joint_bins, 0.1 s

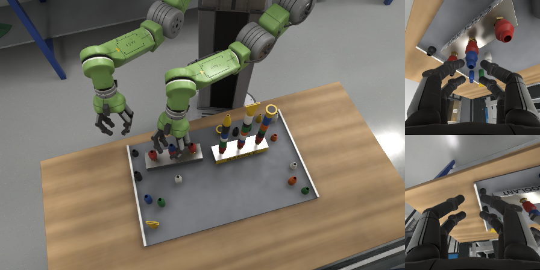R joints 28 -29 77 64 147 122 16, 471 -361 134, 27 3 -96, -11 99 0, 28, tips 18 -22 147, 18 22 146, -18 22 146, -18 -22 146. L joints -43 11 47 50 24 -103 -38, 532 -182 128, 36 -15 -92, 38 92 0, 28, tips 18 22 146, 18 -23 146, -18 -21 146, -18 21 147. Torso joints 762. Base. Camera 902 -55 992, -45 -2 -89, -8 100 1

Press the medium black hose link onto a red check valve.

127 127 132 128 124 133 127 56 128 128 128 128 128 128 128 128 128 128 128 128 128 128 130 128 130 125 129 56 128 128 128 128 128 128 128 128 128 128 128 128 128 128 128 128
